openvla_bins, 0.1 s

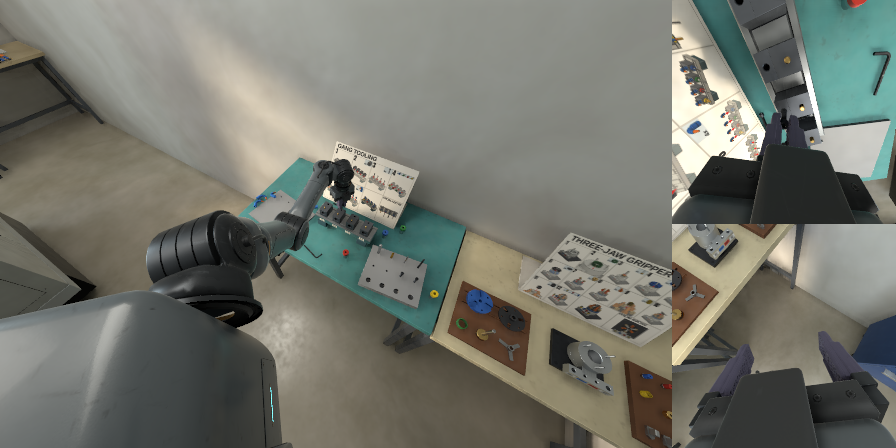R 431 613 424, 62 41 67, 20 74 -64, 94. L 25 -89 1018, -1 53 85, -87 41 -27, 12. Base. Head 76 56. Camera 1800, 0 -56 -83

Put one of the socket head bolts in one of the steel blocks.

128 128 128 128 128 128 255 128 129 129 128 128 128 0 128 128 128 128 128
